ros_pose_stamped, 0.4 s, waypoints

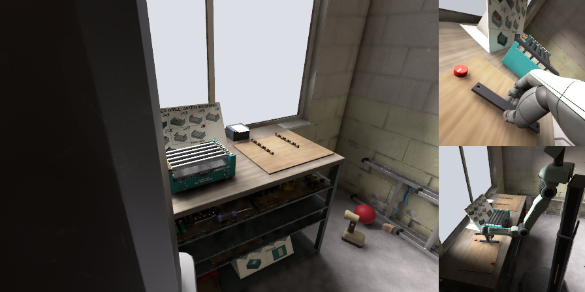R 591 133 43, 0 0 -100, 36 -93 0, 19, tips 19 36 149, 31 73 150, 9 74 150, -14 49 71. Base. Camera -275 -129 633, 88 -16 -44, -18 -98 -1
pose: {position: {x: 0.5908, y: 0.1328, z: 0.0426}, orientation: {x: -0.984, y: -0.181, z: 0.001, w: 0.001}}
gripper: {position: 0.0188}
thumb: {thumb_x: 0.0194, thumb_y: 0.0357, thumb_z: 0.1489}
index: {index_x: 0.0309, index_y: 0.0735, index_z: 0.1503}
middle: {middle_x: 0.0087, middle_y: 0.0737, middle_z: 0.1499}
ring: {ring_x: -0.0137, ring_y: 0.0494, ring_z: 0.0711}
base: {forward: 0.0000, left: 0.0000, turn_left: 0.000}

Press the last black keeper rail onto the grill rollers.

pose: {position: {x: 0.5911, y: 0.1325, z: 0.0459}, orientation: {x: -0.984, y: -0.181, z: 0.001, w: 0.001}}
gripper: {position: 0.0039}
thumb: {thumb_x: 0.0206, thumb_y: 0.0519, thumb_z: 0.1447}
index: {index_x: 0.0296, index_y: 0.0653, index_z: 0.1480}
middle: {middle_x: 0.0077, middle_y: 0.0668, middle_z: 0.1471}
ring: {ring_x: -0.0137, ring_y: 0.0513, ring_z: 0.0677}
